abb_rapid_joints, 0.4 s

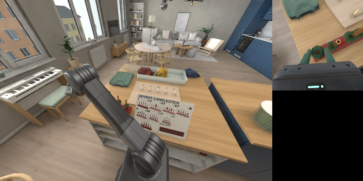R joints -70 60 58 -37 68 -72, 447 559 176, 52 -21 -83, -37 -93 0, 46. Torso joints 544. Base. Head 15 40. Camera -87 25 755, 74 19 -64, 25 -97 0
MoveAbsJ [-70.3,59.9,58.4,-37.1,67.9,-71.7], vmax, fine, tool0;
g_MoveTo 45.7;
Set_torso [543.7];
Set_base [0.0,0.0,0.0];
Set_head [14.7,40.1];

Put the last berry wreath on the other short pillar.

MoveAbsJ [-70.4,60.5,58.4,-37.2,67.5,-71.4], vmax, fine, tool0;
g_MoveTo 39.9;
Set_base [-0.1,0.0,0.0];
Set_head [14.5,40.1];
